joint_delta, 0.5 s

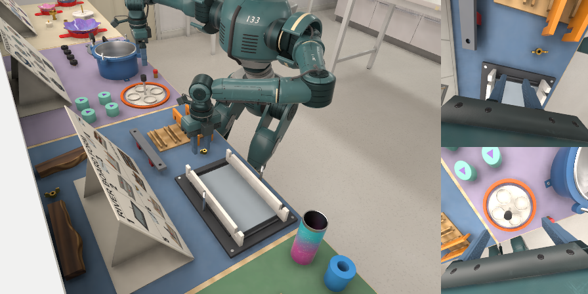R joints 90 84 -78 131 -83 99 -106, 317 -328 171, 0 0 -100, -44 -90 0, 110. L joints 91 40 -96 97 -90 84 -49, 482 177 93, 1 0 -100, -97 26 -1, 34. Torso joints 354. Base. Camera 1016 705 733, -58 -49 -65, -67 74 5

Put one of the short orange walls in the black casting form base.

R504499503499505505501500 L519391492653503497762500 T497 B500500500
